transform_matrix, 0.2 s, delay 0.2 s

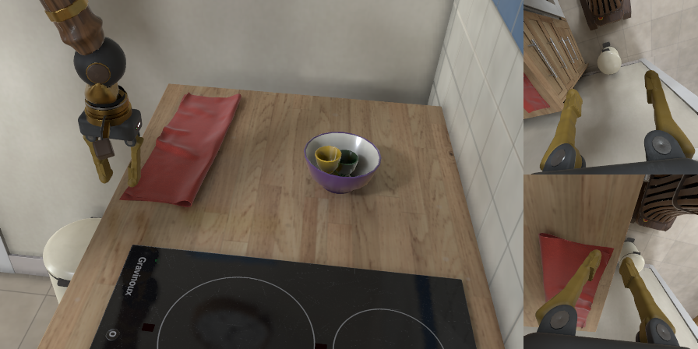R 252 -399 54, 1 1 -100, 4 100 1, 32. L 428 -40 247, 0 1 -100, 0 100 1, 100. Camera -428 -702 640, 77 7 -63, 11 -99 3
right matrix: -0.999 0.043 0.010 0.252 0.043 0.999 0.009 -0.399 -0.010 0.009 -1.000 0.054; gripper: 0.032
left matrix: -1.000 0.000 -0.001 0.428 0.000 1.000 0.006 -0.040 0.001 0.006 -1.000 0.247; gripper: 0.100

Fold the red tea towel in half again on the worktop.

right matrix: -0.814 0.581 0.019 0.253 0.581 0.814 0.009 -0.416 -0.011 0.018 -1.000 0.056
left matrix: -1.000 0.000 0.000 0.428 0.000 1.000 0.004 -0.040 0.000 0.004 -1.000 0.248
